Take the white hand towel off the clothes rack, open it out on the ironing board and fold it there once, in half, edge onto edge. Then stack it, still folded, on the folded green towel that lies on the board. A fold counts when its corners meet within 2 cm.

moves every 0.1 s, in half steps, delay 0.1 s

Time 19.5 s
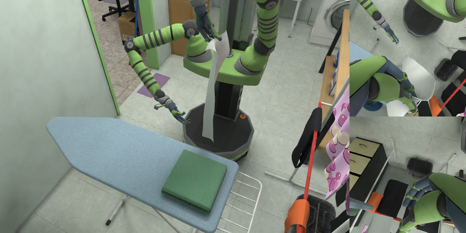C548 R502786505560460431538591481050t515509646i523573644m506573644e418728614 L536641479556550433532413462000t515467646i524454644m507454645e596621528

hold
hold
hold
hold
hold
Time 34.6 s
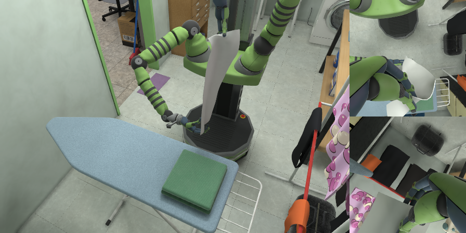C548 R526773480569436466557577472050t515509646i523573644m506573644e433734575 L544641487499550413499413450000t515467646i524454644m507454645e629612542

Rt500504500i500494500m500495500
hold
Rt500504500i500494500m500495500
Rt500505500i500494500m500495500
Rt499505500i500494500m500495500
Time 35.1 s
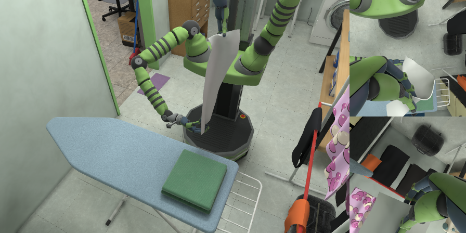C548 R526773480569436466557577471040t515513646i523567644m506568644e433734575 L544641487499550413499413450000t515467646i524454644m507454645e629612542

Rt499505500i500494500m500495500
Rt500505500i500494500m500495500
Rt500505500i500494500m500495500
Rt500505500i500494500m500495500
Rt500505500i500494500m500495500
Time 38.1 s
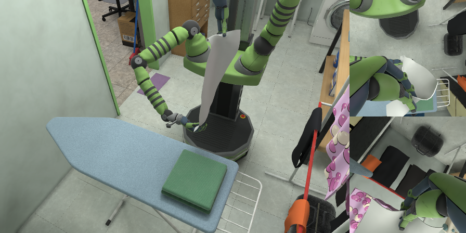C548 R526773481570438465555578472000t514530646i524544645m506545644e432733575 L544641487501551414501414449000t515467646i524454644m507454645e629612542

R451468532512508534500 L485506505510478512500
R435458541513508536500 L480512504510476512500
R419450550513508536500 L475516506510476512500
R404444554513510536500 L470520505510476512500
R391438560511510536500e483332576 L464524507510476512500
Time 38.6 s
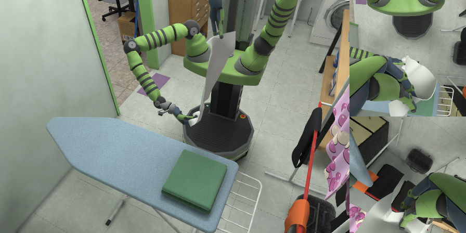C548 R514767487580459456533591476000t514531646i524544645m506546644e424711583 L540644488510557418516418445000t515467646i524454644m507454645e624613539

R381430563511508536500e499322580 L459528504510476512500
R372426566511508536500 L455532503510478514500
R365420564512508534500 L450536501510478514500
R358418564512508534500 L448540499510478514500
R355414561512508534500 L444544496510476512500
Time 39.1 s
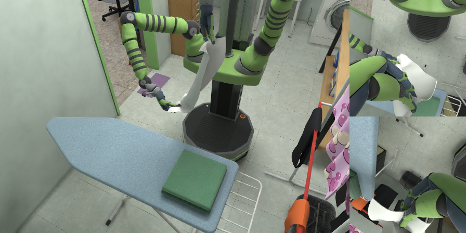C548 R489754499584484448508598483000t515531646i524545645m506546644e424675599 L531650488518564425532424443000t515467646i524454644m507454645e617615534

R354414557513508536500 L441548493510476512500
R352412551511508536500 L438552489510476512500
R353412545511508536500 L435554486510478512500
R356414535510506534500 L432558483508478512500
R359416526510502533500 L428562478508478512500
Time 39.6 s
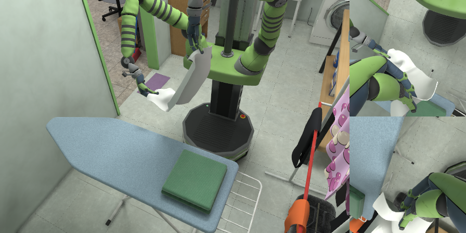C548 R459739509581510442482598492000t515531646i524545645m506546644e438645611 L519661487525571434547431445000t515467646i524454644m507454645e606619528

R364420514509500529500 L427566474508478512500
R368426507508498527500 L426568468510480512500
R375432496508498527500e504496493 L426572464510480512500
R381436488506496527500 L426574462508480512500
R387440480506496527500 L427578459508480512500
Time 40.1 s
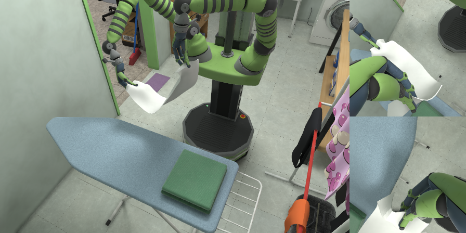C548 R431725511577529444463593497000t515531646i524545645m506546644e446637613 L503675481529577443560439449000t515468646i524454644m507454645e592626521

R392446474506496527500 L426580458507480510500
R396456469508498527500 L430584454507480510500
R401464463508498525500 L430586454508480512500
R407472461506498525500 L434590453508480512500
R411480460506498527500 L437592452508480512500
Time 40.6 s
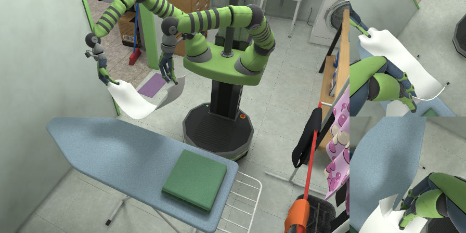C548 R411718506573544447448586500000t515531646i524545645m506546644e444640607 L490691473531581451570445454000t515468646i524454644m507455645e578637515

R414490459506498527500 L442594453507480510500
R417500460506498527500i496489495 L446596454507480510500
R419514462506496527500 L453598454508480512500
R422524465506496527500 L459600456508482512500
R426538468505498524500 L466602458507486510500
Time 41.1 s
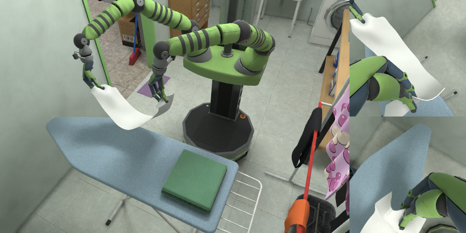C548 R390718497563560452432573503000t515531646i524545645m506546644e440649595 L476713463531587461581454463000t515468646i524454644m507455645e566652509

R427550474502500520500 L474604462504490507500
R431564479499500517500 L479606467504494505500
R433574485499500517500 L486606469
R436584488498500515500 L494606473501500504500e486564473
R439590493496502514500 L499604475e492562473
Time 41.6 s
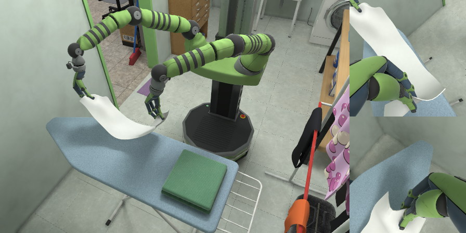C548 R375731492555569453423564503000t515531646i524545645m506546644e435662585 L471734456530589466585459466000t515468646i524454644m507455645e560665505

R443594497496502514500 L504600478
R446596502496502514500 L505596482501500504500
R452596502498500513500 L508590485
R457594505498502513500 L512584486
R462588505498502513500 L514576490501502504500
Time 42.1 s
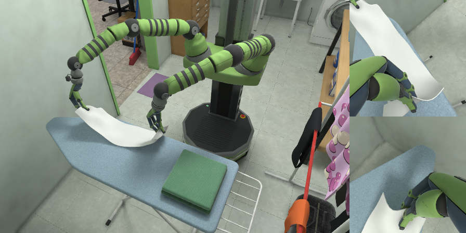C548 R362750491549573451418557502000t515531646i524545645m506546644e431677581 L471755452528590467585460466000t515468646i524454644m507455645e560675500

R467580508496502514500 L516566491
R473570508496500514500 L515558493
R479560506496500514500 L513548496501500502500
R485546507498500513500 L511534497
R493528504498502513500 L510522497501500504500
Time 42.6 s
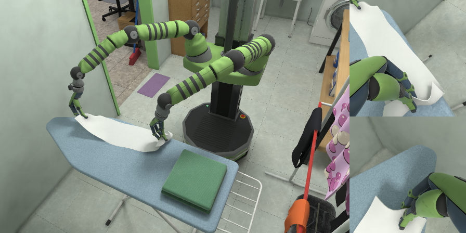C548 R356765492543575450413550501000t515531646i524545645m506546644e428687580 L473767450527590467586462465000t515468646i524454644m507455645e561681496

R499512504 L506512500
hold
R502500501499500502500
L502498501500500500500
hold
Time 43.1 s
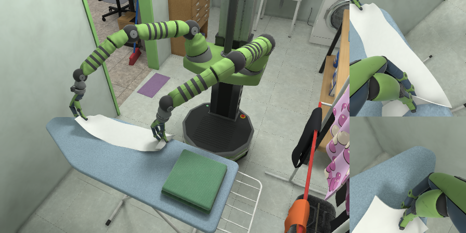C548 R354769493538577449411545501000t515531646i524545645m506546644e428686581 L473770450526591467586463465000t515468646i524454644m507455645e562682495

hold
hold
hold
R504496501
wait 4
L506498500505502511500
L510498499511504522500
R502498501 L515496495515506529500
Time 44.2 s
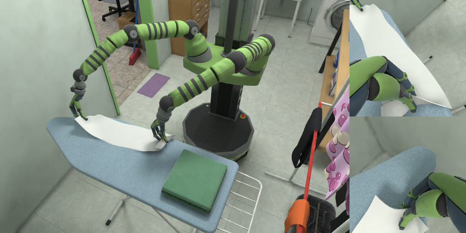C548 R354769493538577449411545501000t515531646i524545645m506546644e428686581 L473770450525591468586464465000t515468646i524454644m507455645e562682495

L519494494516508533500
R502500501 L520496496517508535500
R502500501499498498500 L521496494517508535500
R504500501 L523496493517506537500
R502502501 L525498492517506535500
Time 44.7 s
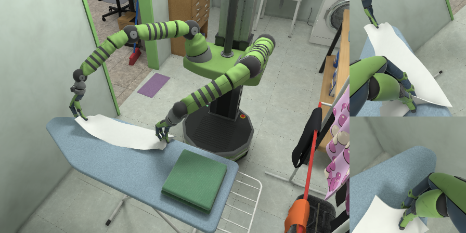C548 R354770493539577449411545501000t515531646i524545645m506546644e428687581 L475770449501598479590490457000t515468646i524454644m507455645e577682485

L527498494517508535500
R502500501 L525498494519508534500
R502500501499500498500 L525498492519508534500
L522500491517508537500
R502500501 L523500493517508537500
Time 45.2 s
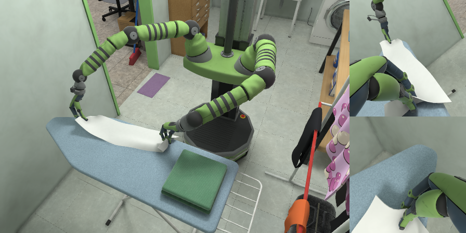C548 R354770493540576449411546500000t515531646i524545645m506546644e427688581 L478770448477597491587517453000t515468646i524455644m507455645e594692477

L521500494517506535500
L519500494517506535500
R502498501498498499500 L515500495516506533500
L511500497512506526500
hold
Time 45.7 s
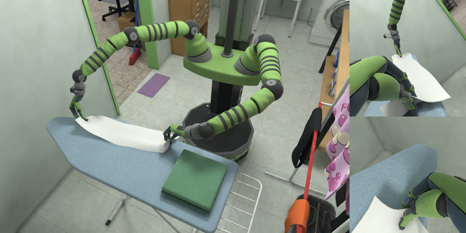C548 R354771493540576449412547500000t515531646i524545645m506546644e427690581 L480770448456590502578540452000t515468646i524455644m507454645e606708473

R502496501500500500500
L502498501
hold
hold
hold
hold
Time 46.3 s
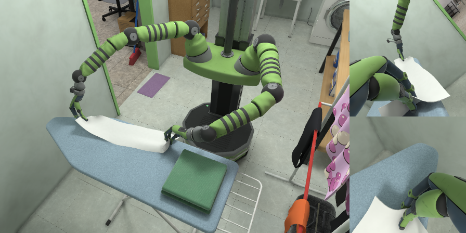C548 R354771492541575449412548499000t515531646i524545645m506546644e427690581 L481770448450587506575546452000t515468646i524455644m507454645e608713473

R501496504
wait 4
R504496501t501513499i497490495 Lt501487499i497507497m499505497
R506496500t501506500i498497497m500501498 Lt500495500i499500498m499498498
R508498500t500497500i499508498m500509499 Lt500507501i500489500m500488499
R510498499t500491501i500513499m500513500 Lt501514501i500483500m500483499
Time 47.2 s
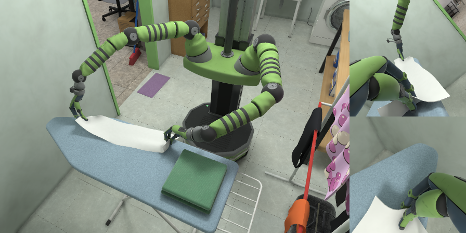C548 R354771493541575449412548499000t515531646i524545645m506546644e427690581 L480770448450587506575546452000t515468646i523454644m506454645e608713473

R510498499t500489500i499513499m500512500 Lt501516500i499484500m500485500
R510496499t500493500i500508500m500506500 L504496501t500509500i500491500m500492500
L517494495i500498500m500498500
Rm500502501 L533490490
L542476487
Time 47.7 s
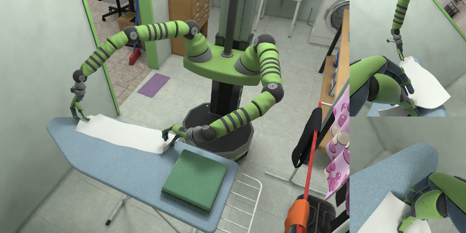C548 R355770492541575449412547499021t515523646i523560643m506559643e427689581 L481770448450587506575546452031t515482647i523436644m506436644e608713473

L543456489
L541426496500498500500
L540400502499496498500
L552386505500488494500e561408502
L564386506498480488500e572388510
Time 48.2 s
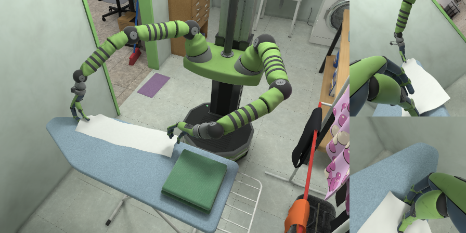C548 R356770492541576449412547499021t515523646i523560643m506560643e427688581 L489760446451587505575546453030t515482647i523437644m506436644e616706472

L578404508497470482500
Rm501500501 L583424506494464481500
L588438507496460478500
L588446507495458476500
L585448505495460476500
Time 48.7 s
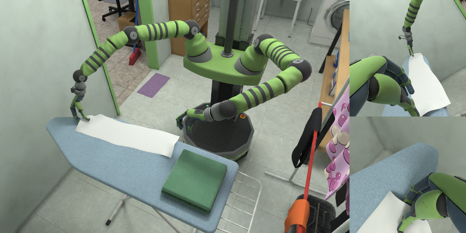C548 R356770492541575449412547499021t515523646i523560643m506560644e427689581 L502743446459591495586537466030t515482647i523437644m506436644e632679476

Rm499501500 L581452505494462479500
L568460502495468483500
L551468503496476487500
L532480501
L517488501499492496500
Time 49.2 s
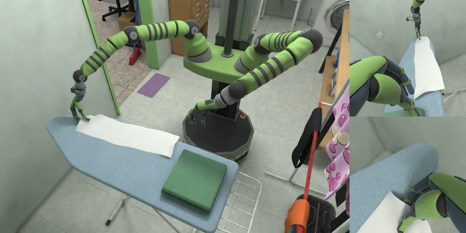C548 R356770492541575449412547499021t515523646i523560643m506560644e427689581 L519733446477596483597522491030t515482647i523437644m506436644e637652490

hold
hold
hold
Rt500503500i500498500m500497500 L515498502502492499500t500504500i500496500m500497500
Rt500505500i500496501m500495500 L532494501504482501500t500509499i500491500m500491500
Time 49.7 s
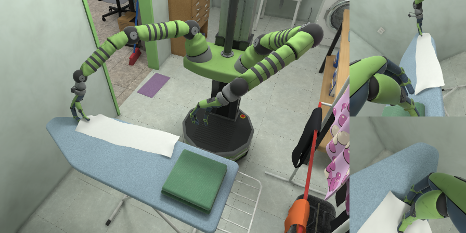C548 R356770492541575449412547499021t515523646i523560643m506559644e427689581 L521732446479596482598520494030t515482647i523437644m506436644e637649492

Rt500505500m500495500 L552492501507468502500t500511499i500489500m500489500
Rt500505500i500495500m500495500 L569488500507458502500
Rt500504500i500494500m500495500 L578486501509452502500
Rt500504500i500494500m500495500 L582486502509450502500
Rt500504500i500494500m500494500 L584486500509448502500t500501500
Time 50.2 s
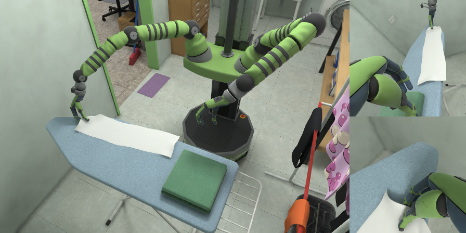C548 R356771492541575449412547499008t515530647i523553644m506552644e427689581 L531731446482597482597521515053t515493646i523425644m506425644e640640501

Rt500503499i500493499m500494499 L584488500509448502500
Rt500503499i500493499m500494499 L584486500509448502500
Ri499493499m500494499 L582486500509448502500
R504492501502500499500t501500500i499493499 L577486500509450503500
R508486500501502498500t500504500i498496498m500498499 L571488499511454503500
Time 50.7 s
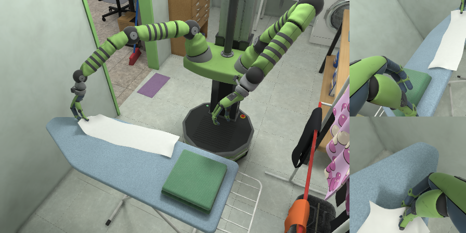C548 R356771492541575449412547499001t515531646i524547645m506546644e427689581 L546729446487598483586520547054t515494646i523425644m506425644e638625517

R513476496503502497500t500509500i497493497m500497498 L566488499511456503500
R521466494503502495500t501515499i497491495m500496497 L560490498511458503500
R528454489505500494500t501515499 L556490500511460503500
R536442487m499495497 L554494498514458504500
R545432484505500494500 L554494498516456506500
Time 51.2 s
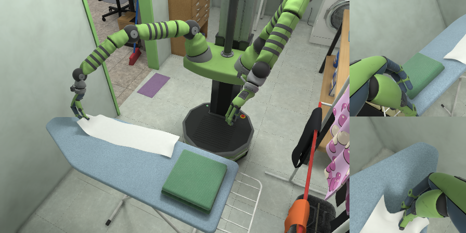C548 R358767491542575450413549501000t515531646i524546645m507546645e428685580 L559727446490599487567517573054t515494646i523425644m506425644e631618529

R555424481505502494500 L551496497519454507500
R564416478505502494500e527428500 L549496498519454507500
R573410474505502494500e531426499 L545496497519454509500
R581408471505502494500 L541496498522454510500
R588412467507500496500 L537498497524454511500
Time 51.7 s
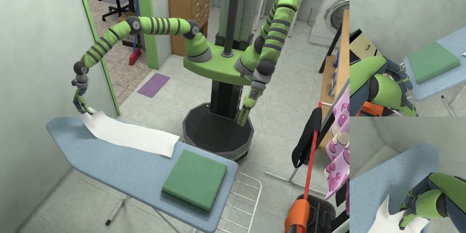C548 R369751487545575451415553503000t514531646i524545645m506546645e433672580 L570727446487599497538508592054t515494646i523425644m506425644e623614537

R592420466508500498500 L533500498524456511500
R600428463508500500500 L527502498525456513500
R604436462508502500500 L521504500527458515500
R607444461509502502500 L516506499527458515500
R611454460509502502500 L515506500528460517500
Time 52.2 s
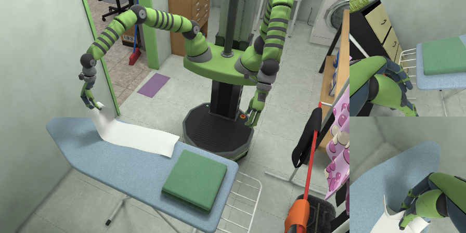C548 R388736480546577455416554507000t514531646i524545645m506546645e443656578 L575727446477597508507493600054t515494646i523425644m506425644e615613539

R613464457509500502500 L513506500528458517500
R615474459509500502500 L513506500529458518500
R616486456509500502500 L513506500528458517500
R616494456509502502500 L513508500528460517500
R616504456509502502500e548484465 L511508503526460517500
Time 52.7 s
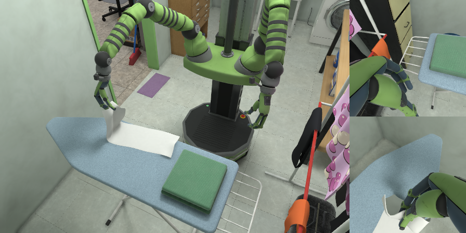C548 R410730472544580459416552510000t514531646i524545645m506546645e455646574 L576728446462591518480473594054t515494646i523425644m506425644e609615537

R617512458509502502500e547490463 L513508502527460519500
R615524459509500503500e548496458 L514508504529460518500
R614530457510500505500e552502451 L512508505529460518500e475514480
R611540458511502507500 L511508503529460518500e475512480
R609548459511502507500 L509506503528458517500e479512479
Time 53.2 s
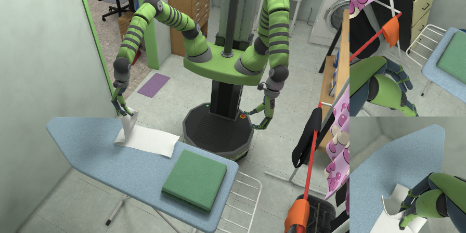C548 R431732464543582463415551514000t514531646i524545645m506546645e465643566 L578729447447582522462454580054t515494646i523425644m506425644e605617533

R604554462511502507500 L512508505528458517500e485512477
R602560463511502507500 L512508505528460517500e489512478
R592564466511502507500 L512508505529460518500e491514478
R586568468509502508500 L510508505527460519500
R579570472508502506500 L510508505529460518500
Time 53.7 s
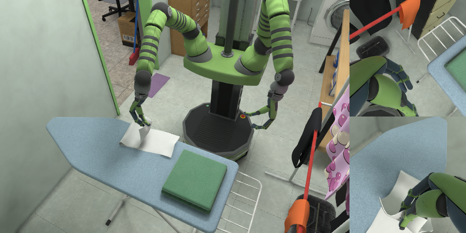C548 R452743456538587469413545519000t514531646i524546645m506546645e477647555 L579731447431570519449435556054t515494646i523425644m506425644e603619530

R572570476506502505500 L509506508529460518500
R563568479504502505500 L509506508528460517500
R553566482 L509508508528460517500
R544560487502500506500 L509508508526460517500
R534552490 L509508508526462517500
